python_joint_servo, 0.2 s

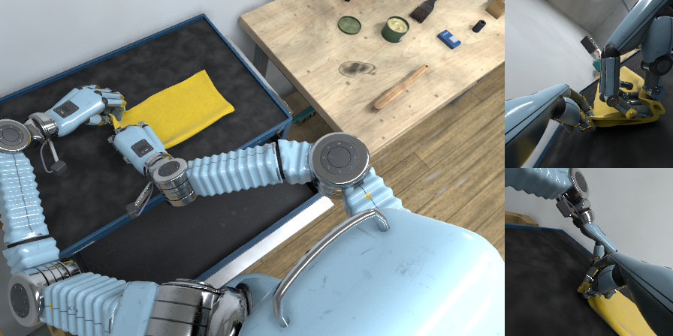R joints 100 -14 -90 74 -150 51 -91, 359 435 991, 7 14 -99, 63 76 16, 0, tips 15 82 125, 25 98 127, 6 99 127, -11 92 123, -28 95 106. L joints -2 55 34 81 100 -69 -58, 450 507 992, 21 -11 -97, -87 44 -23, 0, tips 15 -78 127, 22 -96 127, 7 -94 127, -11 -90 122, -28 -93 106. Torso joints 440. Camera 64 152 1709, 41 -1 -91, 17 -98 9
right.servo_j([1.737, -0.236, -1.563, 1.290, -2.625, 0.882, -1.590])
right.gripper.move(0.000)
right.move_thumb(0.015, 0.082, 0.125)
right.move_index(0.025, 0.098, 0.127)
right.move_middle(0.006, 0.099, 0.127)
right.move_ring(-0.011, 0.092, 0.123)
right.move_little(-0.028, 0.095, 0.106)
left.servo_j([-0.042, 0.960, 0.585, 1.411, 1.748, -1.211, -1.004])
left.gripper.move(0.000)
left.move_thumb(0.015, -0.078, 0.127)
left.move_index(0.022, -0.096, 0.127)
left.move_middle(0.007, -0.094, 0.127)
left.move_ring(-0.011, -0.090, 0.122)
left.move_little(-0.028, -0.093, 0.106)
torso.move(0.440)

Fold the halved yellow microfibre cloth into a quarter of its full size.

right.servo_j([1.794, -0.130, -1.538, 1.336, -2.507, 0.776, -1.596])
right.move_thumb(0.019, 0.103, 0.116)
right.move_index(0.023, 0.083, 0.123)
right.move_middle(0.006, 0.090, 0.125)
right.move_ring(-0.011, 0.093, 0.123)
right.move_little(-0.027, 0.096, 0.106)
left.servo_j([-0.020, 1.029, 0.567, 1.476, 1.720, -1.205, -0.869])
left.move_thumb(0.018, -0.103, 0.115)
left.move_index(0.022, -0.079, 0.121)
left.move_middle(0.005, -0.084, 0.124)
left.move_ring(-0.011, -0.091, 0.122)
left.move_little(-0.028, -0.094, 0.106)
torso.move(0.441)
